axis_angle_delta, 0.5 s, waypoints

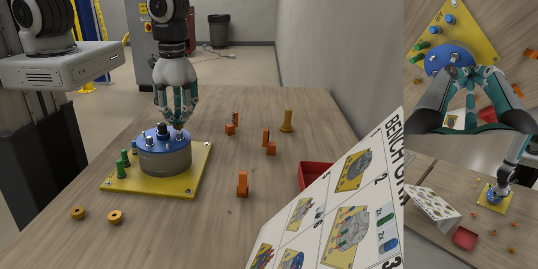R 435 -96 120, 0 0 -100, 100 -9 0, 12, tips 0 -14 147, 13 -4 146, 8 11 147, -9 12 147, -14 -4 146. Base. Camera 626 -697 392, -19 87 -46, 98 20 -4

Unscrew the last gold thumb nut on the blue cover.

position: -0.1 0.0 0.0; rotation: 0.00 0.00 -1.00 58.7; gripper: 1.2; thumb: 0.0 0.0 0.0; index: 0.0 0.0 0.0; middle: 0.1 0.0 0.0; ring: 0.0 0.0 0.0; little: 0.1 0.0 0.1
